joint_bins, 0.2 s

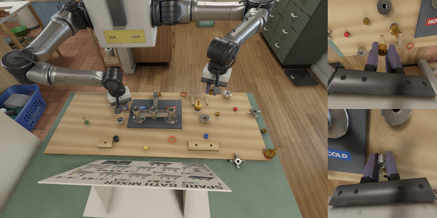R joints 86 17 -104 113 -100 78 -104, 395 6 882, 0 0 -100, 37 -93 0, 18. L joints 113 78 -113 119 94 -87 20, 410 407 1010, 0 0 -100, -35 -94 0, 19. Torso joints 306. Base. Camera 889 252 1485, -62 -6 -78, -4 100 -5

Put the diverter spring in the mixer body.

134 128 129 130 134 129 128 37 128 128 128 128 128 128 128 38 128 128 128 128
